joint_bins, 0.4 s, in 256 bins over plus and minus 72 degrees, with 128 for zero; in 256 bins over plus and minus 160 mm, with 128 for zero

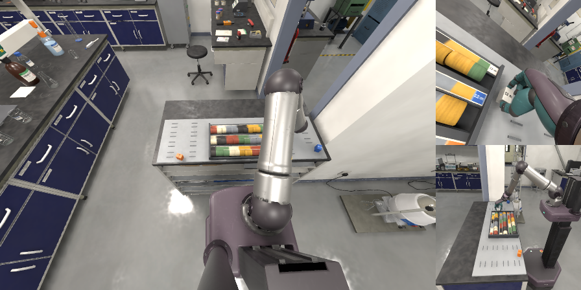R joints 10 59 -33 98 -69 -39 65, 548 -247 41, 0 1 -100, 100 -8 0, 18, tips 15 23 124, 15 70 125, 6 44 74, -10 40 66, -21 39 59. Torso joints 819. Base. Camera 10 150 798, 51 -2 -86, -4 -100 0

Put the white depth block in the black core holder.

128 126 127 129 126 128 130 4 130 147 121 131 110 121 128 128 125 128 128 125 128 128 126 128 128 128 128
